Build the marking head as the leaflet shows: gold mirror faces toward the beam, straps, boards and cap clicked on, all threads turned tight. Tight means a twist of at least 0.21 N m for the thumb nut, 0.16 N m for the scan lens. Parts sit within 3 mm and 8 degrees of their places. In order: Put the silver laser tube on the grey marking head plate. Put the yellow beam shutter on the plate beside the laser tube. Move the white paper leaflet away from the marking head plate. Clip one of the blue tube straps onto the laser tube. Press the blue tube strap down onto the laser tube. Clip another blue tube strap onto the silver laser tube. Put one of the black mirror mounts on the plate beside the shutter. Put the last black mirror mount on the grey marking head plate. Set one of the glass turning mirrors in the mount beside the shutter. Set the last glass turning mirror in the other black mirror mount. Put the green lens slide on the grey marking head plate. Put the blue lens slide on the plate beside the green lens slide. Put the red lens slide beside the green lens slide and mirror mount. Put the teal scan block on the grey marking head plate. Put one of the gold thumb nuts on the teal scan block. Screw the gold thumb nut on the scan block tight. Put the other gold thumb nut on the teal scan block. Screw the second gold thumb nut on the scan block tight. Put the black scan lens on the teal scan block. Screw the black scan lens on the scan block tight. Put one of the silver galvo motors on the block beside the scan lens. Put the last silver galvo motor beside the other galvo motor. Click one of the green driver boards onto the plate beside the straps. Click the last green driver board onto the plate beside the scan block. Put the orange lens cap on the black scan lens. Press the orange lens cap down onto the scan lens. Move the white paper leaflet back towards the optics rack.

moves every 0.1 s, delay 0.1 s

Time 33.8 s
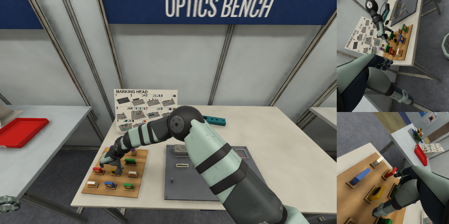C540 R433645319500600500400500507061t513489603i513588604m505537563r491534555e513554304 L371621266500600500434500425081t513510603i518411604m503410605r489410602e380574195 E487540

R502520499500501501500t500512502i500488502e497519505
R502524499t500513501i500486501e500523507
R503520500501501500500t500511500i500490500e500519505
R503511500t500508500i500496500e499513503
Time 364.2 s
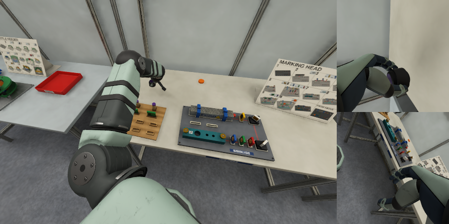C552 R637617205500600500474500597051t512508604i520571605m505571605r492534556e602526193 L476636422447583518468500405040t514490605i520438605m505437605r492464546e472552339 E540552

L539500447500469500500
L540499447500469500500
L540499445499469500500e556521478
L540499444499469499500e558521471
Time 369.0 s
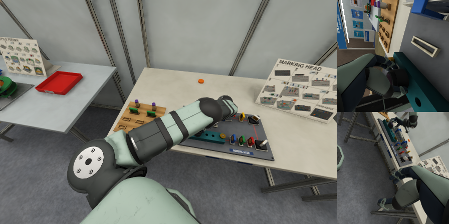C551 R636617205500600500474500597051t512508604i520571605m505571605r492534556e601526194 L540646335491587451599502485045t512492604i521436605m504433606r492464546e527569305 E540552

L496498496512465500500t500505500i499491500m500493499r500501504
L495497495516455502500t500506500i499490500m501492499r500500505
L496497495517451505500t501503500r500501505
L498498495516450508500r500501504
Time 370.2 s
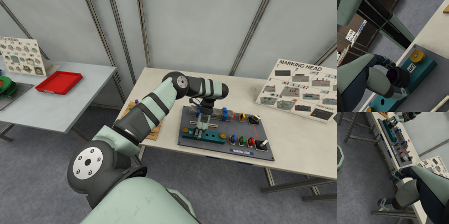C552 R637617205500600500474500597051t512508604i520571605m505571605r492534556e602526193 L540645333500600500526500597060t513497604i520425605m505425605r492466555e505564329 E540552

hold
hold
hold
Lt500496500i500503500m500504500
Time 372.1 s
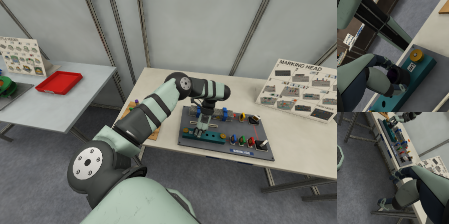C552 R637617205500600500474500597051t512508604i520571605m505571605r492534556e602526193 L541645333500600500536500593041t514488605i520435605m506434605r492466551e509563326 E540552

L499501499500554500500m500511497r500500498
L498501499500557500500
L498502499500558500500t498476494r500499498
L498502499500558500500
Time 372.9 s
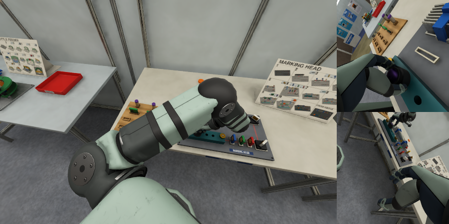C551 R636617206500600500474500597051t512508604i520571605m505571605r492534556e601526194 L541645334501600500594499466041t514487604i521434605m505434605r492465548e525547300 E540552

L498502499500558501500e484486517
L498502499500558501500
L498502499500557500500
L497502499500557500500
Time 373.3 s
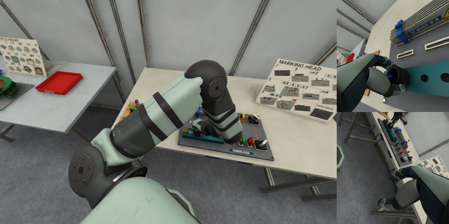C551 R636617206500600500474500597051t512508604i520571605m505571605r492534556e601526194 L541645333500600500537500407041t514488604i521435605m505434605r492464547e519540305 E540552

L497502499500554500500
L497502500500548500500
L497502500499544500500
L497503500499543500500
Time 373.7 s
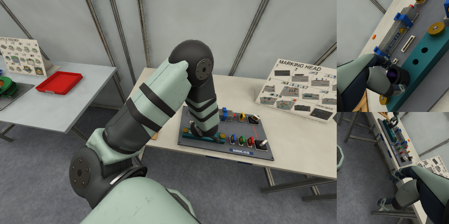C551 R636617206500600500474500597051t512508604i520571605m505571605r492534556e601526194 L541645333500600500462500407041t513487604i521435605m505434605r492464547e510533310 E540552

L497503500500542500500
L497502500500541500500
L498502500500543500500
L498502500500547500500e467514524
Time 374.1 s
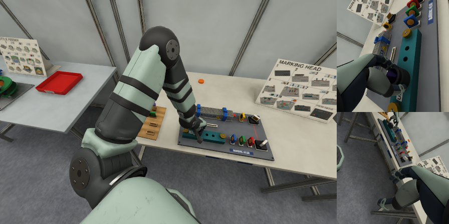C551 R637617206500600500474500597051t512508604i520571605m505571605r492534556e602526194 L541645333500600500416500445041t513487604i521434605m505433605r492464547e493532323 E540552

L498502500500551499500
L498502500500554499500
L498502500500557500500
L499502500500558500500
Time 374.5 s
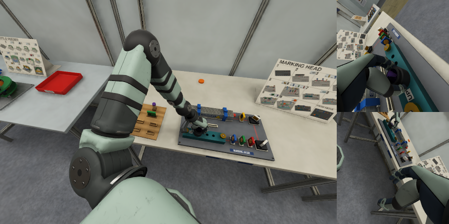C551 R637617205500600500474500597051t512508604i520571605m505571605r492534556e602526194 L541645332500600500401500514041t513487604i521435605m505434605r492464547e484537330 E540552

L499502500500558500500
L499502500500557500500
L499502500500557500500
L499503499500558500500
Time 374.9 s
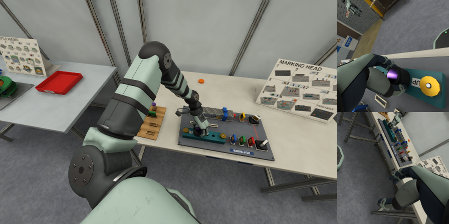C551 R637617205500600500474500597051t512508604i520571605m505571605r492534556e602526194 L541645333500600500443500582041t513488604i521435605m505434605r492464547e493544331 E540552

L499503499500558500500
L499502499500558500500
L499502499500550500500
L499502498500539500500
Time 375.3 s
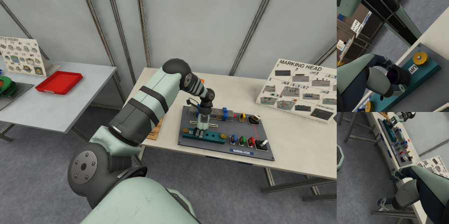C552 R637617205500600500474500597051t512508604i520571605m505571605r492534556e602526194 L541645333500600500523500597041t513488604i521435605m505434605r492464547e507553325 E540552

L499502498500525500500
hold
hold
Lt500477495i498511498m500510498
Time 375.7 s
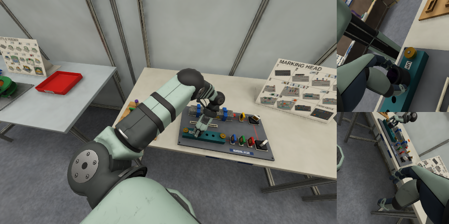C552 R637617205500600500474500597051t512508604i520571605m505571605r492534556e601526194 L541645333500600500558500582041t514488604i521435605m505434605r492464547e514555319 E540552

Lt500489498i499505499m500505499
Lt500501500i501500500m500501500
Li500499500m500499500
hold
Lt500499500i499499500m500498500
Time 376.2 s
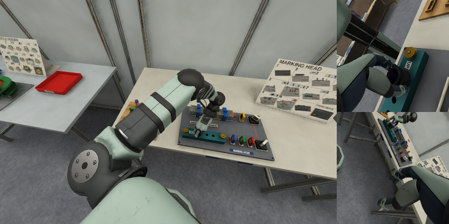C551 R637617205500600500474500597051t512508604i520571605m505571605r492534556e601526194 L541645333500600500558500582044t514490604i521434605m505434605r492464547e514555319 E540552

L498500500500499500500t499500500i500498500m500498500
L498499500500489500500t499505500i500494500m500495500r500500501
L498499500500476500500t499508500i500491500m500492500r500501504
L497499500500461500500i499493500r500501504
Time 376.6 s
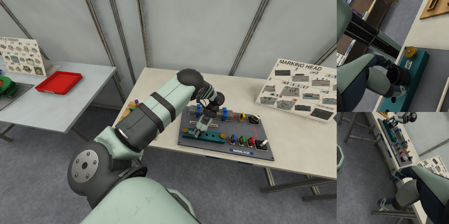C551 R636617205500600500474500597051t512508604i520571605m505571605r492534556e601526194 L541646333500600500553500585049t513492604i521431605m505431605r492464547e513555320 E540552

L497499500500450500500t500503500i499497500r500501505
L498499500499445499500r500501504
L499499499500444499500t500499500r500501504
L499499499500444500500e464479512
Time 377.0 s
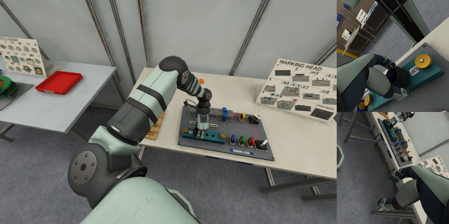C552 R636617205500600500474500597051t512508604i520571605m505571605r492534556e601526193 L540646333500600500488500599061t513498604i520424605m505424605r492466553e501549328 E540552

L500499500500444500500
L499500500500444499500
L499500500500443499500
L499499501500443500500
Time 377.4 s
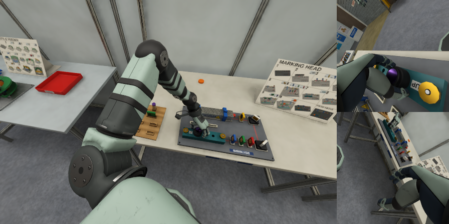C552 R637617205500600500474500597051t512508604i520571605m505571605r492534556e602527194 L541646332500600500419500558060t513497604i520424605m505424605r492466555e487541331 E540552

L499499501500444500500
L499499500501446500500
L499500499501448500500e516493490
L500500500501452500500e520499491
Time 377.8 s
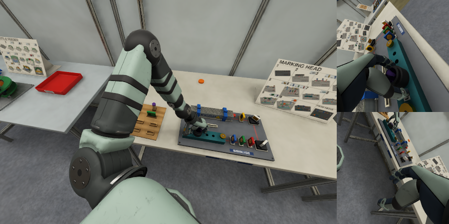C552 R637617205500600500474500597051t512508604i520571605m505571605r492534556e602527194 L541646332499600499402499480060t513497604i520424605m505424605r492466555e485535329 E540552

L500500501500457500500
L500499501500459500500
L500499501501458500500
L500499500501457500500
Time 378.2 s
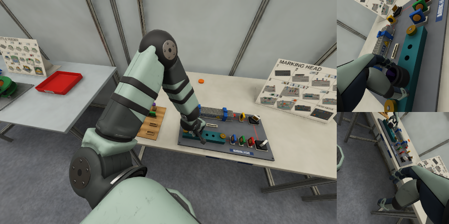C552 R637617205500600500474500597051t512508604i520571605m505571605r492534556e602526194 L541646332500600499434499425060t513497604i520424605m505424605r492466555e497534322 E540552

L500499500501454500500
L499499501500448500500
L499500501500444501500
L499501500500443501500
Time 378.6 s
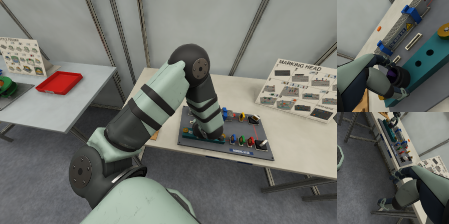C551 R636617206500600500474500597051t512508604i520571605m505571605r492534556e601526194 L541645333501600499496499400060t513497604i520424605m505424605r492466555e512537311 E540552

L498501499500443500500
L498500499500443500500
L498500499500443501500e515529495
L498500499500443500500e516526490
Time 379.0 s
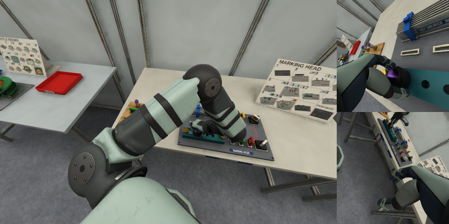C551 R636617206500600500474500597051t512508604i520571605m505571605r492534556e601526194 L540646333500600500571500430060t513497604i520424605m505424605r492466555e520547308 E540552

L499500499500444500500e513524490
L499499499499444500500e509523496
L498499499499445500500
L497499500500444500500e492518519
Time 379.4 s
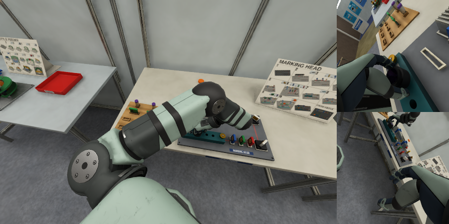C551 R636617206500600500474500597051t512508604i520571605m505571605r492534556e601526194 L540646333500600500600500506060t513497604i520424605m505424605r492466555e525557306 E540552

L497500500500444500500e481510531
L497499500499444500500e471507539
L497500499499449499500e462509543
L498500499500460500500e463507537
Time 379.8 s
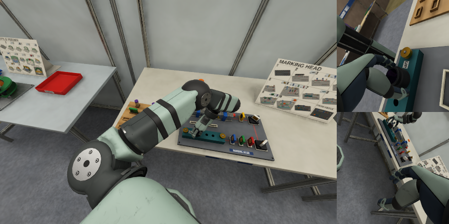C551 R636617205500600500474500597051t512508604i520571605m505571605r492534556e601526194 L540646333500600500563500577060t513497604i520424605m505424605r492466555e517562318 E540552

L498499499500474500500
L499498498500488500500
L499499498
hold
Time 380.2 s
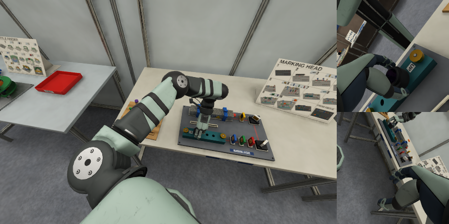C552 R637616205500600500474500597051t512508604i520571605m505571605r492534556e602526193 L540645333500600500526500597060t513497604i520424605m505424605r492466555e505564329 E540552

hold
Lt500496500i500503500m500503500
Lt500494500i500505500m500505500
Lt500494500i500505500
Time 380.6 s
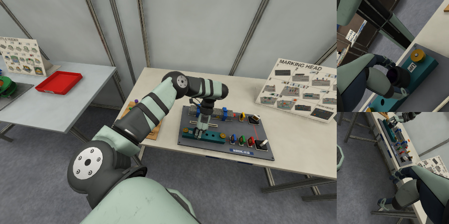C552 R636617205500600500474500597051t512508604i520571605m505571605r492534556e601526194 L540645333500600500526500597059t513496604i520425605m505425605r492466555e505564329 E540552

Lt500495500i500505500m500505500
Lt500495500i500505500m500505500
Lt499495500i500505500m500505500
Lt499501500i500505500m500504500
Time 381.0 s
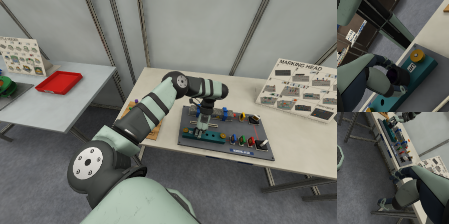C552 R636617205500600500474500597051t512508604i520571605m505571605r492534556e601526194 L540645333500600500526500596046t513490604i520432605m505431605r492466555e505564329 E540552

Lt500497500i500501500m500501500
Lt501488498i500505499m500505499r500500498
Lt501478496i499509499m500508498
Lt502477496i499511499m500510498r500500497
L499500499t502476495i499513498m500512497
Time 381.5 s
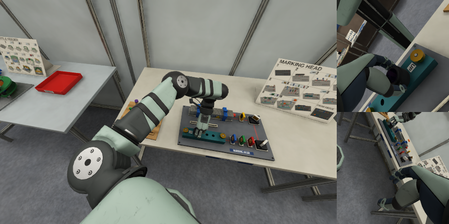C552 R636617205500600500474500597051t512508604i520571605m505571605r492534556e601526194 L540645333500600500526500596042t513488604i520434605m505433605r492466554e505564329 E540552

L499500499500505500500r500500498
L499500499500516499500r500500498
L499501499500530499500r500500498
L499500499500544500500
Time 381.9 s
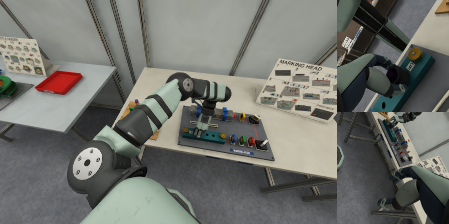C552 R637616205500600500474500597051t512508604i520571605m505571605r492534556e601526194 L541645333501600500541500591041t514487604i521434605m505434605r492466551e509563326 E540552

L499500499501553500500r500500498
L499500500501556500500
L499501500500557500500
L499501500500557500500t500477495r500499499
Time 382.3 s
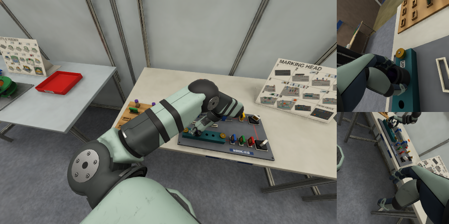C551 R636617205500600500474500597051t512508604i520571605m505571605r492534556e601526194 L541645333500600500593500538041t514487604i521434605m505434605r492466549e522557310 E540552

L499501500500557499500e507479475
L498501500500557499500e500480488
L498501499500557500500r500499499e493483502
L498501500500557500500e486485514
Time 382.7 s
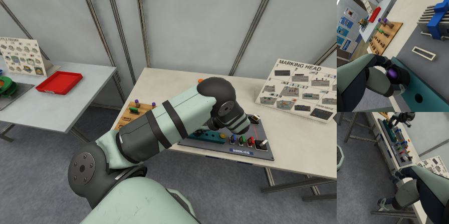C551 R636617206500600500474500597051t512508604i520571605m505571605r492534556e601526194 L541646334500600500590499457041t514487604i521434605m505434605r492465548e525548300 E540552

L498500500500556500500e483485517
L498500500501557500500
L498501500501557499500
L498500500500556499500
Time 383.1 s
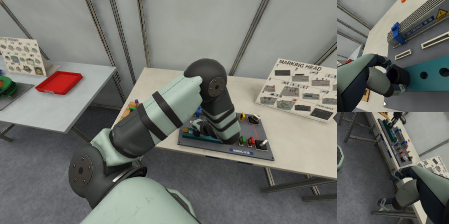C551 R636617206500600500474500597051t512508604i520571605m505571605r492534556e601526194 L541646333500600500528500404041t514488604i521435605m505434605r492464547e519540305 E540552

L498500500499553500500e476485520
L498501500500548500500
L498501500500544499500
L498501499499541499500
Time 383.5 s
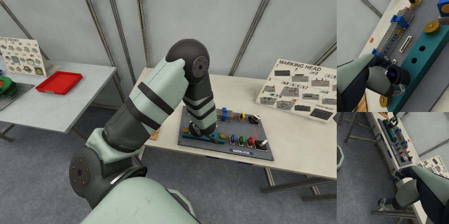C551 R636617206500600500474500597051t512508604i520571605m505571605r492534556e601526194 L541646333499600500455500410041t514488604i521435605m505434605r492464547e510534311 E540552

L498501500499540499500
L498501500499541500500
L498501500500543499500
L498501500500544499500
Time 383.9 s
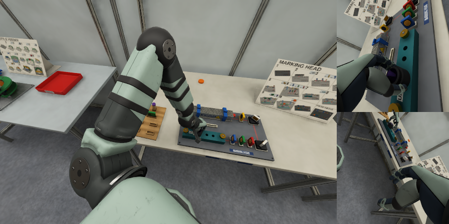C551 R637617205500600500474500597051t512508604i520571605m505571605r492534556e602526194 L541646333499600500413499451041t514488604i521435605m505434605r492464547e493533324 E540552

L498501499499547499500
L498501499499552500500
L499501500499556500500
L499501500499557500500
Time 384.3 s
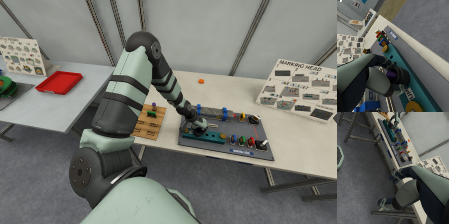C552 R637617205500600500474500597051t512508604i520571605m505571605r492534556e602527194 L541646332500600500402500521041t514488604i521435605m505434605r492464547e484537330 E540552

L499501500500557499500
L499501500500557499500
L499501500500557500500
L498501500500557501500
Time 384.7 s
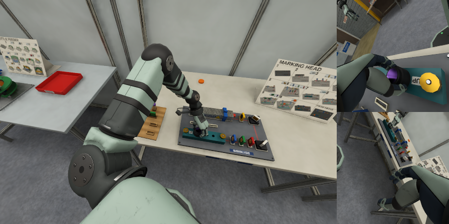C552 R637617205500600500474500597051t512508604i520571605m505571605r492534556e602527194 L541646333501600500450500586041t514488604i521435605m505434605r492464547e492544331 E540552

L498501500500557501500
L498501500500557501500
L498501501500551500500
L498500500500540500500t499476495i498512498m500511498r499499499
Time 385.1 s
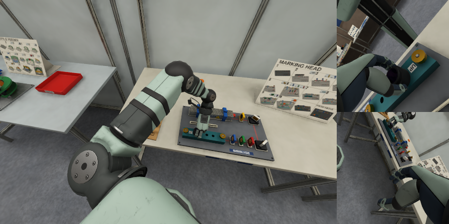C552 R637617205500600500474500597051t512508604i520571605m505571605r492534556e602527194 L541646333500600500529500596041t514488604i521435605m505434605r492464547e506553325 E540552

L498500500500527501500
L498501500500513501500
hold
hold
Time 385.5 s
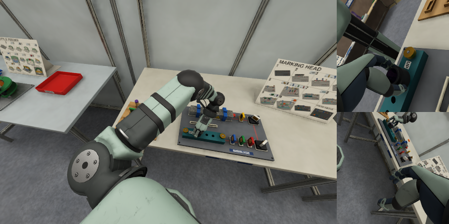C551 R636617205500600500474500597051t512508604i520571605m505571605r492534556e601526194 L540646333500600500559500581041t513488604i520435605m505434605r491463546e514557320 E540552

L499500500t500481496i498510498m500509498
Lt500493499i499504499m500503499
Lt500501500i500499500m500499500
hold
Lt500501500
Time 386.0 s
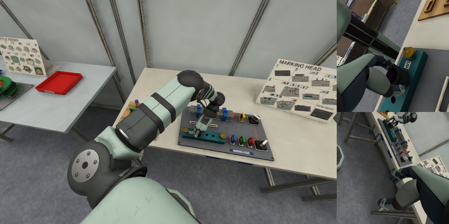C551 R637617205500600500474500597051t512508604i520571605m505571605r492534556e602526194 L541646333500600500558500581044t513489604i520433605m505432605r491463546e514557320 E540552

L499500500500498500500i500499500m500499500
L499500500500488500500t500502500i500498500m500498500
L498500500500476499500t500506500i500494500m500494500r500501502
L498499500500461499500t500508500i499490500m500492500r501502505
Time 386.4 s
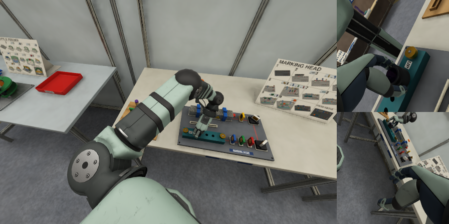C551 R636617205500600500474500597051t512508604i520571605m505571605r492534556e601526194 L541646333500600500549500587047t513491604i521431605m505430605r491463546e513557321 E540552

L498499499500450500500t500506500i499494500m500494500r501502506
L498499499500445500500m500498500r500502505e464481519
L498499499500444500500i500501500r500501504
L498499500500444500500
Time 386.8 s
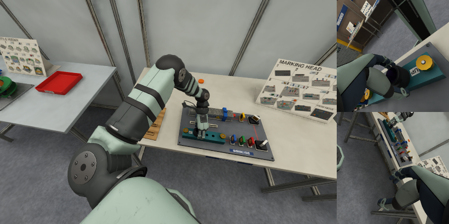C552 R636617205500600500474500597051t512508604i520571605m505571605r492534556e602526193 L541646333500600500478500598061t513497604i520424605m505424605r492466553e501550328 E540552

L499500500500444499500r500500502
L499500500500444499500t500499500
L499500500500444500500
L499500500500444500500
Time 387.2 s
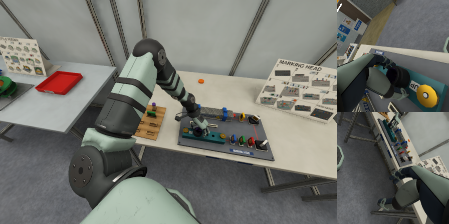C552 R637617205500600500474500597051t512508604i520571605m505571605r492534556e602526193 L541646333500600499413500549061t513497604i520424605m505424605r492467555e487541332 E540552

L499500500501444500500
L499499500501448500500
L499499500501453499500e513493491
L499500500500456500500
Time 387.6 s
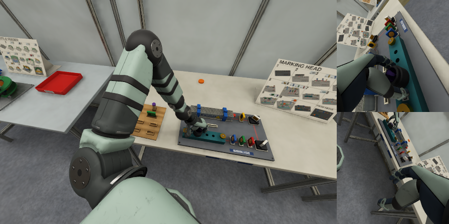C552 R637617205500600500474500597051t512508604i520571605m505571605r492534556e602527194 L541646333499600500404499474060t513497604i520424605m505424605r492467555e485536329 E540552

L499500500500458500500
L499499500501459500500e542497473
L500498500501457500500e539506477
L500498500500454500500
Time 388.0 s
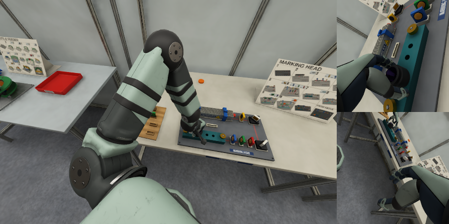C551 R637617205500600500474500597051t512508604i520571605m505571605r492534556e602526194 L540646333500600500436499423060t513497604i520424605m505424605r492467555e497533321 E540552

L500499501500451500500
L499500501501447500500e535517478
L499500500501444500500
L498501499500443500500
